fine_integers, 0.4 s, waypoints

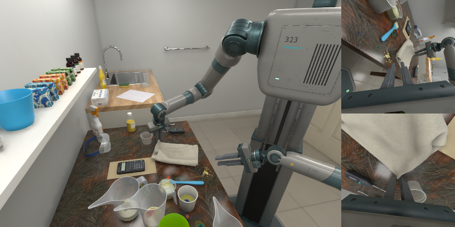R 134 -627 833, -23 -24 -94, 87 -49 -9, 16. L 162 -216 881, 8 -86 -50, -4 -50 86, 20. Camera 862 -38 1508, -73 -50 -46, -56 83 0
13426,-62750,83350,25923,15361,-4942,1585,16170,-21614,88093,20966,57,1095,1996

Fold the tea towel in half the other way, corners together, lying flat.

13296,-62864,83799,25919,15353,-4969,1585,16172,-21625,88089,20964,57,1094,1996
